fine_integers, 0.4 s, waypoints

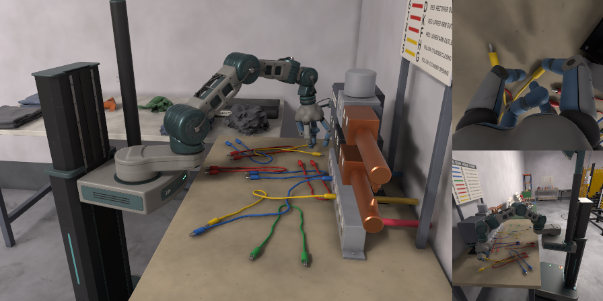R 543 474 45, 15 0 -99, -6 -100 -1, 17, tips 0 -18 158, 49 0 157, 0 17 157, 23 0 98. Base. Camera 758 -962 601, -35 86 -38, 93 36 -2
54262,47440,4541,-31300,1002,-2434,1655,0,-1810,15761,4932,0,15735,0,1746,15717,2347,0,9822,0,0,0

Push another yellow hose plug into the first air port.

54352,46644,4809,-31572,876,212,1661,0,-1739,15732,4924,0,15740,0,1792,15708,2348,0,9903,-3,1,0
